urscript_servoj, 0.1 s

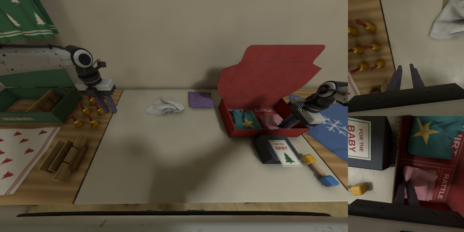R joints 93 62 -122 57 -71 64 -99, 495 -570 34, 5 0 -100, 100 -1 5, 8. L joints 107 42 -124 79 107 -72 29, 542 315 124, 0 1 -100, -1 -100 -1, 28. Torso joints 345. Base. Head 0 50. Camera 147 0 549, 64 0 -77, 0 -100 0
servoj([1.6188, 1.0792, -2.1294, 0.9883, -1.2386, 1.1119, -1.7349]) # right
rq_move(239) # right
servoj([1.8731, 0.7417, -2.1571, 1.3736, 1.8686, -1.2538, 0.5111]) # left
rq_move(200) # left
set_torso([0.345])
set_base([0.000, 0.000, 0.0000])
set_head([-0.0015, 0.8714])

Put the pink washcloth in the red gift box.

servoj([1.6166, 1.0730, -2.1290, 0.9783, -1.2353, 1.1198, -1.7385]) # right
rq_move(244) # right
set_head([-0.0020, 0.8700])
